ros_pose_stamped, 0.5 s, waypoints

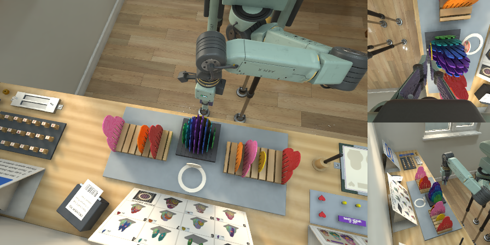R 543 -91 1013, 1 -1 -100, 100 -8 1, 6. Camera 870 -55 1650, -36 -14 -92, -22 97 -6
pose: {position: {x: 0.5430, y: -0.0907, z: 1.0131}, orientation: {x: 0.733, y: 0.680, z: 0.000, w: 0.005}}
gripper: {position: 0.0061}

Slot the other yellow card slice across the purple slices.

pose: {position: {x: 0.5581, y: -0.0209, z: 1.0536}, orientation: {x: 0.878, y: 0.478, z: 0.002, w: 0.003}}
gripper: {position: 0.0081}
